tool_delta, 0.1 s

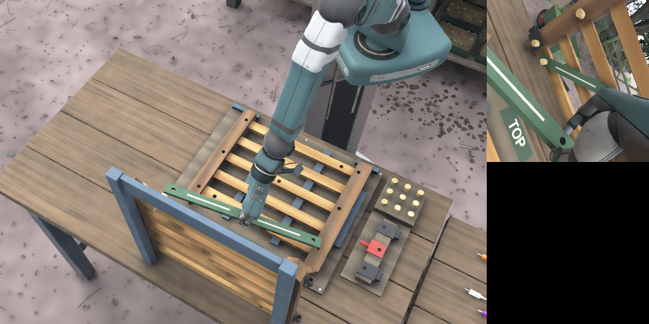R -3 1252 614, -34 94 9, -26 0 -97, 12, tips 15 28 124, 15 65 125, 6 45 62. Base. Camera 1397, 0 85 53, 100 0 0

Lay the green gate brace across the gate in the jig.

R500500499500500500488t501517495i502484495m500500500 B449498545
